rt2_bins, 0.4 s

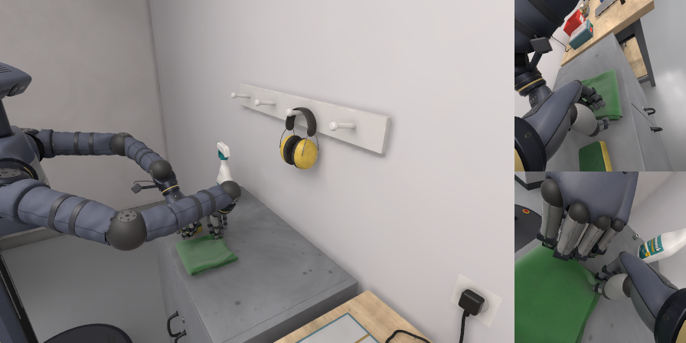R 595 -271 30, 0 -7 -100, -5 100 -7, 0, tips 15 39 126, 23 52 126, 4 50 126, -12 47 122, -27 49 109. L 481 -254 66, 0 -3 -100, -30 95 -3, 24, tips 15 -27 124, 21 -66 125, 4 -67 125, -12 -67 122, -28 -69 109. Camera 278 -1098 645, 47 79 -39, 86 -51 0

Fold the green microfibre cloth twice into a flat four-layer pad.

0 128 128 128 128 128 128 255 128 128 128 128 128 128 128 128 128 128 128 128 128 128 128 128 96 104 128 128 128 191 128 128 128 128 128 128 128 128 128 128 128 128 128 128 128
